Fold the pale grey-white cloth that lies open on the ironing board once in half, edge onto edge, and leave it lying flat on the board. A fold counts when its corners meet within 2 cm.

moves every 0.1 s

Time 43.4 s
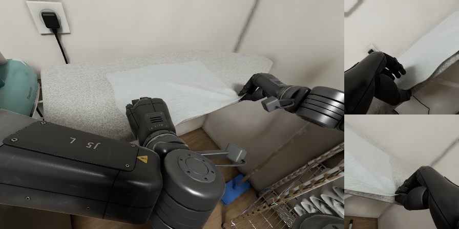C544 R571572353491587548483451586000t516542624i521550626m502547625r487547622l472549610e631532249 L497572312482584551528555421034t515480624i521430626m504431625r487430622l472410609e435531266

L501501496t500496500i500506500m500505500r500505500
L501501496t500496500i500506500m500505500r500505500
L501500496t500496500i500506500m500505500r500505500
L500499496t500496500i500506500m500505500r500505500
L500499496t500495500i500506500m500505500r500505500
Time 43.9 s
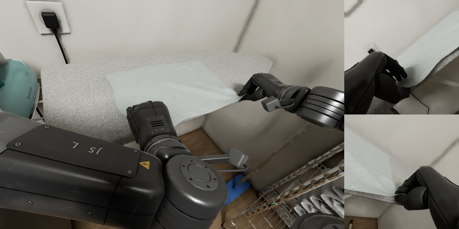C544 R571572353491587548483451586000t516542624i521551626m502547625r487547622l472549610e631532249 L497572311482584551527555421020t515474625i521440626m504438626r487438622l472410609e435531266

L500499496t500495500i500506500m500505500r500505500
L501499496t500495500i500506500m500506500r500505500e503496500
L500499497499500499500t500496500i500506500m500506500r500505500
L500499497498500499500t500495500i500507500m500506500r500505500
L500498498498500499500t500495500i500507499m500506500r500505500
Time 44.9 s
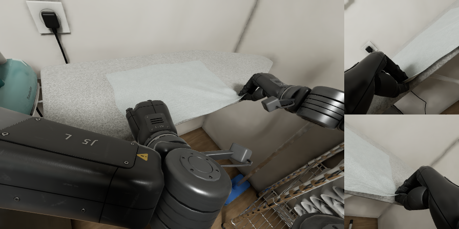C544 R571572353491587548483451586000t516542624i521551626m502547625r487547622l472549610e631532249 L498572309484587546529549418002t515465626i521451625m504446628r488453622l472410609e435529265

Lt505460479i497522489m502517492l501502501
Lt506458477i498523488m502518491
Ll500502501
hold
Ll500501500
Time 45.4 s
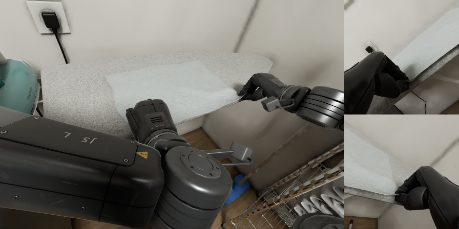C544 R571572353491587548483451586000t516542624i521551626m502547625r487547622l472549610e631532249 L498572309484587546529549418000t515464625i521452625m503448627r488453622l472412610e434529265

Ll500499500
hold
R500498499499500500500 L500501499
R499494501494501499500 L499496500495499498500e499491497
R498488503489501498500 L498490502490498496500e498481493
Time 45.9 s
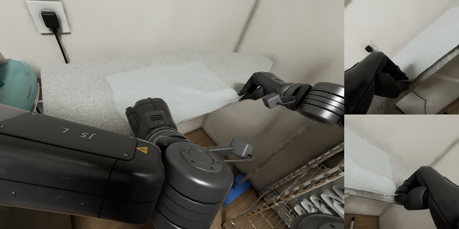C544 R571571353491590544483456588000t516542624i521551626m502547625r487547622l472549610e631530250 L498571310485589543530545416000t515464625i521452625m503449627r488453622l472412610e434528265

R495478506485501496500 L496480505486497495500
R492469508482501496500i497475487 L494471508484497494500
R489464510481500496500 L492465511483497493500e497461480
R488464511479500497500e484481537 L491464512483497492500e501452476
R490467511479500497500e482483540 L491466512484496492500e505459479
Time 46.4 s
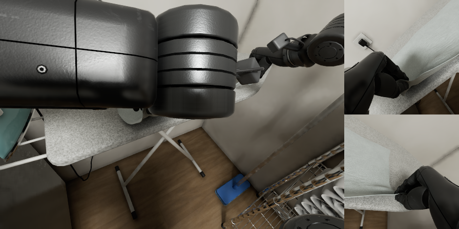C544 R568557357498599514482486597000t517544624i522552626m502546625r487547622l472549610e624517262 L495557313493598516538518409000t515463625i521451625m504452626r488453622l472412610e433513257

R490472510480501497500 L493473510483496492500e506481490
R492483506487500498500t504537478 L494483508488498495500e506491496
R495492502
Ri496474487 L500498498500500500500
hold
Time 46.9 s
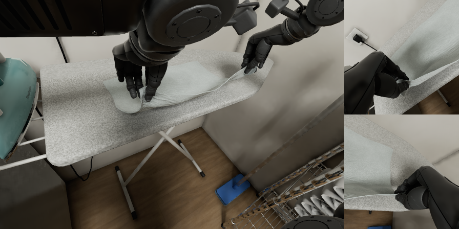C545 R566551358500600498482502598000t516545624i522552626m503546625r487547622l472549610e618511272 L494551315499600503541503409000t515463625i521451625m504452626r488453622l472412610e434508254

hold
R500499499500500500500
hold
hold
hold
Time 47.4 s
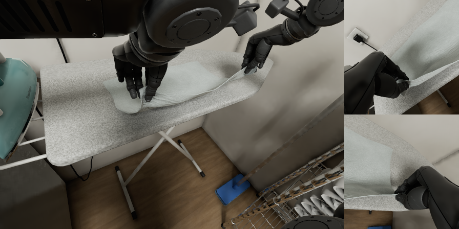C545 R566552358500600498482502598000t516545624i522552626m503546625r487547622l472549610e618512273 L494552315498600503541504409000t515463625i521451625m504452626r488453622l472412610e434508254

R491500503495500499500 L495500504499499499500
R482502509490500498500 L489502511498497499500
R475506518488499498500 L483506518497496498500
R475508524491497498500 L481509520497495498500
R476512529495496499500 L480512523497495498500
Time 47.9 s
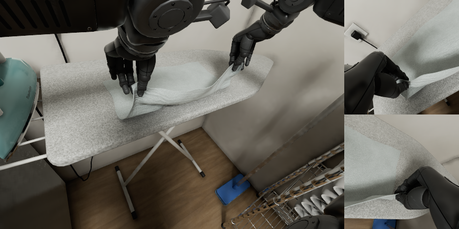C545 R557554366504599484480516597000t516545624i522552626m503546625r487547622l472549610e609507284 L488554322501600499546499411000t515463625i521451625m504452626r488453622l472412610e433511255

R477514533497494500500 L478514524497494498500
R477518536499492500500 L476518526497494498500e501516510
R477519539501491500500 L475519528497494498500e502514508
R478519539502489500500 L475519528497494498500
R480517538502488501500 L476518528497494498500
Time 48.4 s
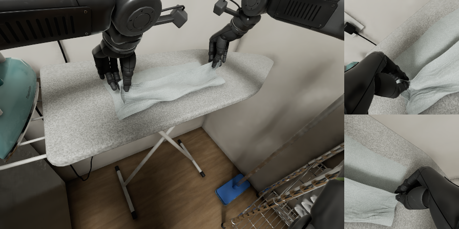C545 R547563384506598483466518592000t516545623i522552626m503546625r487547622l472549610e594508300 L477563336505600493555492417000t515463625i521451625m504452626r488453622l472412610e433518259

R482514535503487501500 L477515526497495498500
R483512532503487501500 L478512525497495498500
R485507526503487501500 L481508521498496498500
R489505520502489501500 L484505517498496499500
R494501512502493501500 L490502509
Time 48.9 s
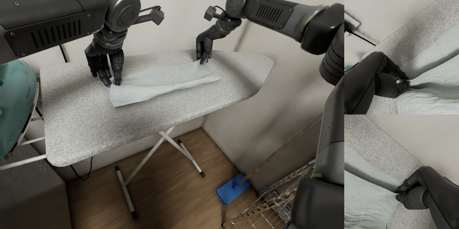C545 R540568398507599487448515584000t516545623i522552626m502546625r487547622l472549610e583515312 L468569347509599489560486421000t515463625i522451625m504452626r488453622l472412610e437525264

hold
hold
hold
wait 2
R501497499 L498496498
R500483500 L498483500
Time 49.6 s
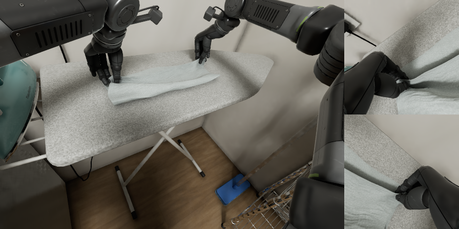C545 R539568399507599488447514584000t516545623i522552626m502546625r487547622l472549610e582516313 L468569348508599489561486422000t515463625i522451625m504452626r488453622l472412610e438526264

R499467500 L498467501
R501452496500503499500 L501453496501500501500
R506446490499505499500 L506447488502500501500e515475492
R514449481498508498500 L514448478503500502500e509470487
R520457474497509498500 L520455470504500503500
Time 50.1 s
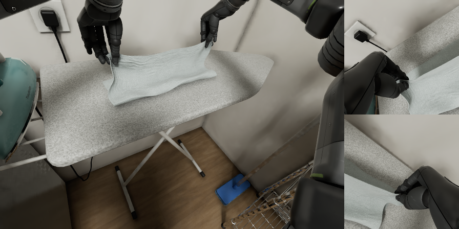C545 R540549396507599486452515586000t516545623i522552626m502546625r487547622l472549610e578510311 L470549345507599491561489421000t515463625i522451625m504452626r488453622l472412610e444516261

R524471469497509498500e519482478 L526469463504500503500
R526483467497509499500 L529481460504500503500
R527495466498509499500 L529494460503500502500
R525504467498508499500 L527504463502500502500
R520513474498507499500 L521513471
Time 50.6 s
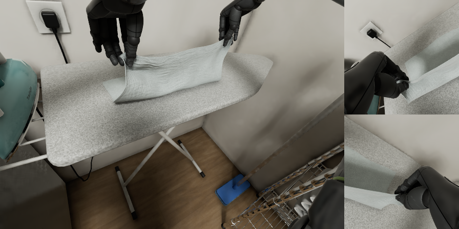C544 R551543382506598482464519591000t516545623i522552626m502546625r487547622l472549610e592505300 L483542328503600498561496421000t515463625i522451625m504452626r488453622l472412610e440507255

R514518481499505499500 L514519479
R507520491 L505522491499500499500e497506503
R500518498 L498521500498500499500e497508504
R498511501 L496513503
hold
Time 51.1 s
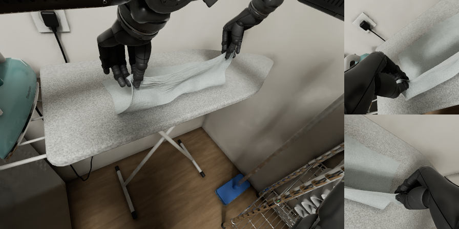C545 R554551378506598480469521593000t516545623i522552626m503546625r487547622l472549610e598507297 L486551324503600496561495421000t515463625i522451625m504452626r488453622l472412610e438509256

hold
hold
hold
hold
hold
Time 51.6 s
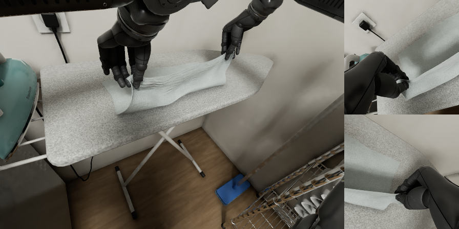C545 R555552378506598480469521593000t516545623i522552626m503546625r487547622l472549610e598507297 L486551324503600496561495421000t515463625i522451625m504452626r488453622l472412610e438510256

hold
R496500503500498500500 L491502506498501498500
R492502508500496500500 L482505515496501497500
R485509515499494500500 L476511524495500496500
R482514521500494499500 L476516527495500496500
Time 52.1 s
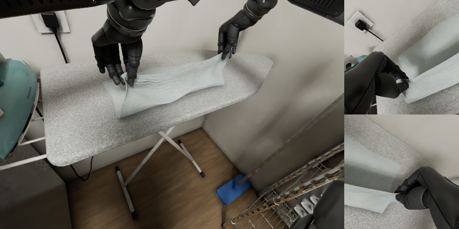C544 R552553381507598480464521591000t516545623i522552626m502546625r487547622l472549610e595508300 L481553330506599492561490421000t515463625i522451625m504452626r488453622l472412610e436513258

R481520523500494499500 L477520526495500496500
R482522523500494500500 L478523525495500496500
R483523520500494500500 L480523522495500496500
R485521518500494500500 L482522520496500496500
R487517515500494500500 L484517517
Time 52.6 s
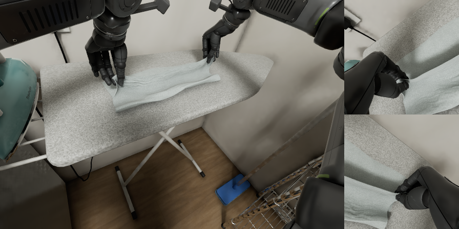C545 R544564392510597480456522587000t516545623i522552626m502546625r487547622l472549610e584512310 L472564341513598483559479423000t515463625i522451625m504452626r488453622l472412610e438523263

R489513513500494500500 L485514515e509511507
R491509510501494500500 L488509511
R494505507501494500500 L491506508500500501500
R497503503 L493503504
R499501501500498500500
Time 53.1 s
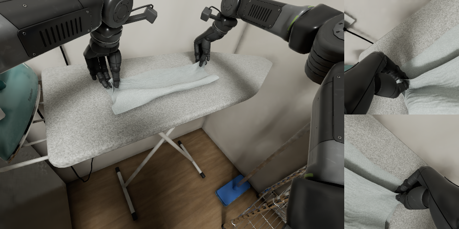C544 R539570398511597481448522583000t516545623i522552626m502546625r487547622l472549610e578517316 L467570348514597482560477423000t515462625i522451625m504452626r488453622l472412610e440528266

hold
hold
hold
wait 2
R500499499t504530483i497479490m502494496r500504500l499503501 L498499499t505465482i497519491m501508495r499496501
R500498500501500500500t501505496i499499498m501509500r499515502l497515502 L498499499501500500500t502488494i499499499m500490500r498486502l501500500
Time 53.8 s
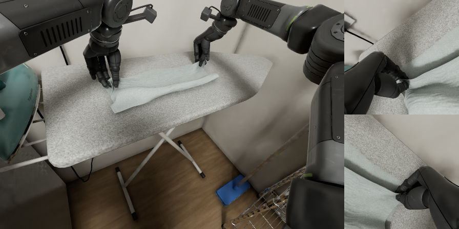C544 R539570398511597481448522582000t516546623i522553626m502547625r487549622l471551610e577517316 L466570348513597482560478423000t515462625i522450625m503452626r487451622l472412610e440528266

R499498501502500500500t499476502i501522501m501530502r499532502l499531501 L497499500501500501500t500518500i500474502m500470501r499472501
R498498501502500501500t499464502i500527500m501534501r500532500l501532499 L496498501502500501500t500530500i500468500m500467501r500468500l501504500
R497498500502500501500t499461501i498523498m502526499r501521498 L497498501502500502500t500533501i499475499m501479499r501476499l501501500
R497497500502500501500t500480499i498515498m501513498r501509498l502510498 L498498501t500517500i499485498m501488498r500489498l501501500
R498497501503500501500t500494499i499507499r501504499 L498498501502500502500t500505500i500494499m501495499r501496499l500498499
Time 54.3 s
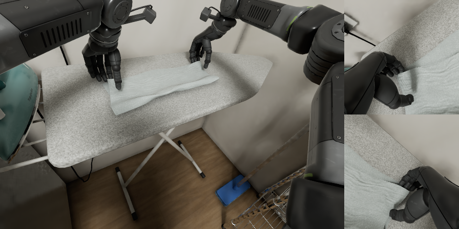C544 R538570399510598484448519583060t515508624i521583625m504584625r487584622l472586610e578517316 L465570350511598485560481422059t515491624i521417625m504418625r487417622l473414610e440528266

R498497501m500502500 L498497501502500501500i500497500r501498499
R497495501502500502500 L497494501503500501500m500499500
R497490502503500502500t500501500 L497490501503500502500
R497482502503500502500 L497483502503500502500
R498474501504500502500 L498475501503500502500
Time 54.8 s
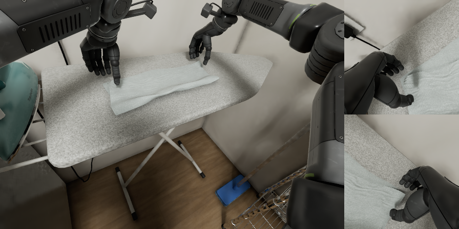C544 R537566401507599488447514584060t515509624i521584625m504585625r488585622l472587609e578517315 L464566351509599489561486422061t515491624i521415626m504416625r488415621l473413609e441527265

R499465498504500502500 L500465498504500503500
R503457493505500503500 L503458493504500503500
R509453485505500503500 L509454485505500504500e508473490
R516454477506500504500 L515455477506500504500e501471486
R521459471505500504500e531489475 L520459471506500504500
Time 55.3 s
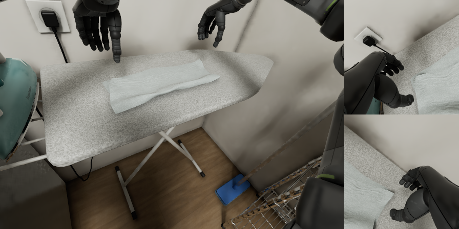C545 R541545395502600497447504585060t515509624i521584625m504585625r488585622l472587609e584510308 L468545346503600497561496421061t515491624i521415626m504416625r488415621l473413609e443515260

R522463469505500503500 L522463469505500503500
R520473472503500502500 L520473472503500503500
R515482478502500501500 L516482478502500502500
R508491487 L509492487
hold
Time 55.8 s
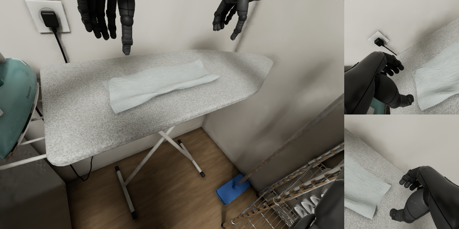C545 R548535386499600501447499585060t515509624i521584625m504585625r488585622l472587609e596508299 L476535336499600502561502421061t515491624i521415626m504416625r488415621l473413609e442506255

R500499498500499500500
hold
R500498498
hold
hold
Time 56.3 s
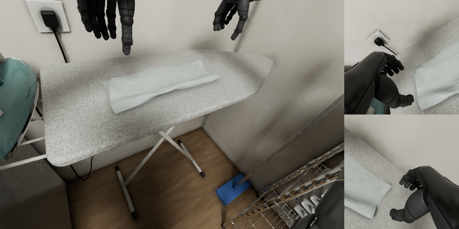C545 R548535385499600501446498584060t515509624i521584625m504585625r488585622l472587609e597508298 L476535336499600501561502421061t515491624i521415626m504416625r488415621l473413609e442506255

hold
R500498498 L499499498
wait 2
L494513507502500501500
L489528517503500503500
L483541526505500504500
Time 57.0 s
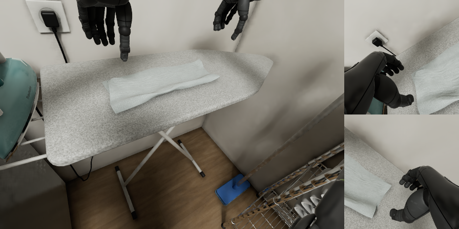C545 R549535385499600501446499584060t515509624i521584625m504585625r488585622l472587609e597508298 L473542341497600504561505421061t515491624i521415626m504416625r488415621l473413609e441509257

L481543528506500504500
L481544527506500504500e491532514
L483543524506500505500e492537516
L487539519507500505500e493534513
L491532512507500505500e493528509
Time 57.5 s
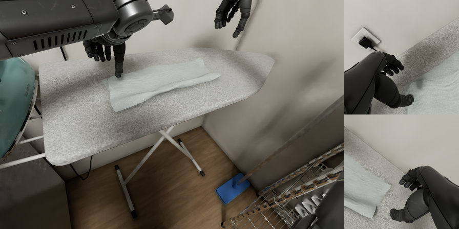C545 R549534385499600501446499584060t515509624i521584625m504585625r488585622l472587609e597508297 L465562353489598514560517422061t515491624i521415626m504416625r488415621l473413609e437523262

L496523505e496523507
L500519500
L505511497
R499499499 L509504496
L512499495
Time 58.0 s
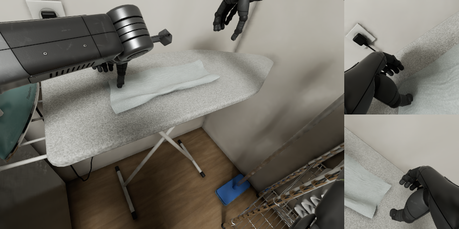C545 R549535385499600501446499584060t515509624i521584625m504585625r488585622l472587609e597508298 L466570354487598516560521423059t514489624i521415626m504416625r488415621l473413609e435530265

L512499495
L508499496
hold
Lt501503500
L500499498
Lt502503500
L502499496t502503500
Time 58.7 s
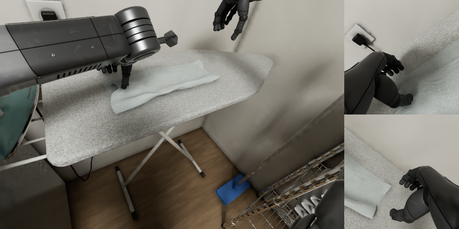C545 R549535385499600501446499584060t515509624i521584625m504585625r488585622l472587609e597508298 L469570353487598516560520422059t515490624i521415626m504416625r488415621l473413609e437530265

L504499492t502503500
L506499488t501503500
L506499486
L505499486t500504500
L504499488
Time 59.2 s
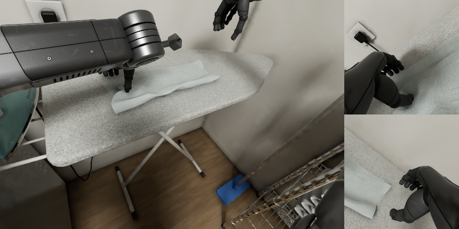C545 R549535385499600501446499584060t515509624i521584625m504585625r488585622l472587609e597508298 L471570348487598516560521422060t516490624i521415626m504416625r488415621l473413609e435529265

L503496491
L502489495t499503500
L499482499t499501500
L495477502499500499500t499498500
L494481503
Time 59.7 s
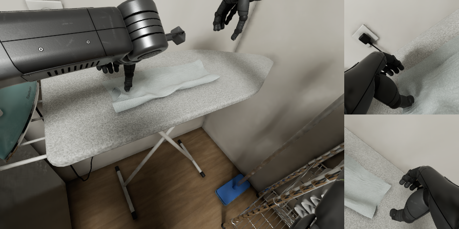C545 R549535385499600501446499584060t515509624i521584625m504585625r488585622l472587609e597508298 L472564347488598516560520422063t515493624i521415626m504416625r488415621l473413609e435527264

L495488502t500498500
hold
hold
hold
L495504494
L489509490e487502497
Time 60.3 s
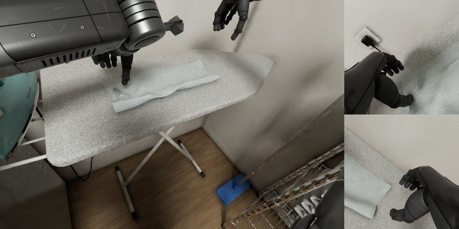C545 R548535385499600501446499584060t515509624i521584625m504585625r488585622l472587609e597508298 L470562347488598515560519422061t515491624i521415626m504416625r488415621l473413609e435526263

L486515490e485504497
L487515493
L490513498
L492508502
L492503506
